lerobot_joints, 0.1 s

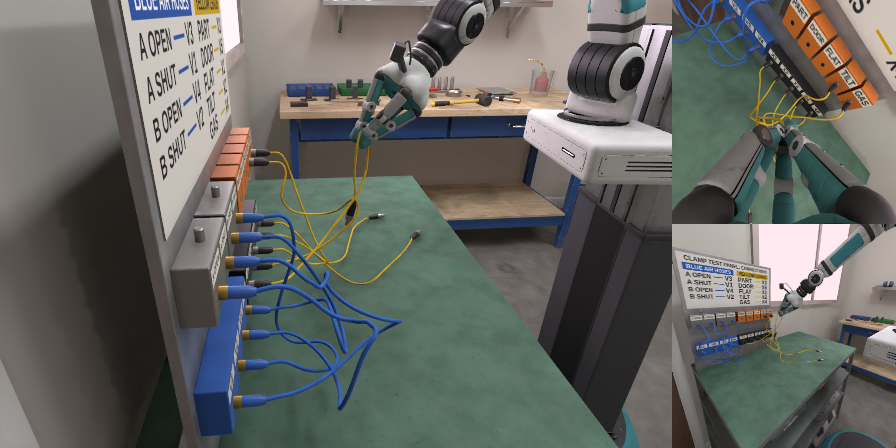R joints -26 9 123 -17 4 126, 598 261 324, 63 29 -72, 19 -96 -21, 0, tips 0 -5 148, 8 -1 151, 4 7 151, -5 6 151, -9 -3 151. Torso joints 778. Base. Camera 638 1001 520, 1 -90 -45, -100 -1 1
{"j1.pos": -26.2, "j2.pos": 9.2, "j3.pos": 122.8, "j4.pos": -16.6, "j5.pos": 4.1, "j6.pos": 125.7, "grip.pos": 0, "thumb_x.pos": 0.0, "thumb_y.pos": -4.6, "thumb_z.pos": 147.6, "index_x.pos": 7.9, "index_y.pos": -1.5, "index_z.pos": 150.7, "middle_x.pos": 3.9, "middle_y.pos": 6.9, "middle_z.pos": 150.9, "ring_x.pos": -5.3, "ring_y.pos": 6.3, "ring_z.pos": 151.0, "little_x.pos": -8.8, "little_y.pos": -3.3, "little_z.pos": 151.4, "t1.pos": 777.7, "forward.pos": 0.0, "left.pos": 0.0, "turn_left.pos": 0.0}

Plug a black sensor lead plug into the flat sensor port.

{"j1.pos": -26.2, "j2.pos": 9.2, "j3.pos": 122.9, "j4.pos": -16.5, "j5.pos": 3.9, "j6.pos": 125.6, "grip.pos": 34, "thumb_x.pos": 0.0, "thumb_y.pos": 24.7, "thumb_z.pos": 123.7, "index_x.pos": -38.9, "index_y.pos": 12.7, "index_z.pos": 111.5, "middle_x.pos": -23.6, "middle_y.pos": -32.9, "middle_z.pos": 111.4, "ring_x.pos": 24.0, "ring_y.pos": -32.6, "ring_z.pos": 111.4, "little_x.pos": 38.9, "little_y.pos": 12.5, "little_z.pos": 111.7, "t1.pos": 777.7, "forward.pos": 0.0, "left.pos": 0.0, "turn_left.pos": 0.0}
